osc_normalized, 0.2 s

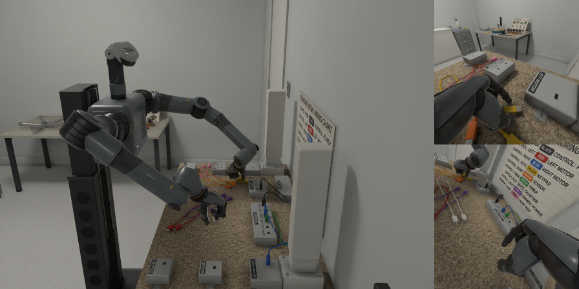R 448 -334 146, -2 6 -100, 86 52 2, 15, tips 17 25 124, 25 68 125, 6 43 75, -13 40 66. L 569 297 20, 37 38 -85, 81 -57 10, 10, tips 17 -28 124, 25 -65 125, 6 -44 74, -13 -40 66. Base. Camera 497 -1399 808, -3 94 -34, 100 3 0

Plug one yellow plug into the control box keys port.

[0.000, 0.000, 0.000, 0.000, 0.000, 0.000, 0.70, 0.000, 0.000, 0.000, 0.000, 0.000, 0.000, 0.000, 0.000, 0.000, 0.000, 0.000, 0.000, -0.006, 0.002, -0.033, 0.000, 0.000, 0.000, 0.78, 0.000, 0.000, 0.000, 0.000, 0.000, 0.000, 0.000, 0.000, 0.000, 0.000, 0.000, 0.000, 0.000, 0.000, 0.000]
